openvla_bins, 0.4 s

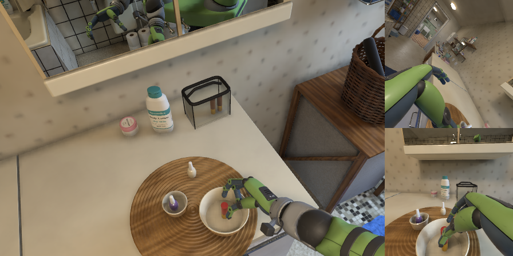R 96 205 786, -53 43 73, -21 -90 38, 22, tips 16 14 146, 15 69 144, 6 33 80. L 53 303 588, -49 -47 73, 86 -42 30, 118, tips 15 27 141, 23 -110 144, 6 -110 144. Camera 1699, -9 -64 -77

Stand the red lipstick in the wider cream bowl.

147 76 89 128 128 128 50 128 128 128 128 128 128 128 128 128 128 128 128 128 128 128 255 128 128 128 128 128 128 128 128 128
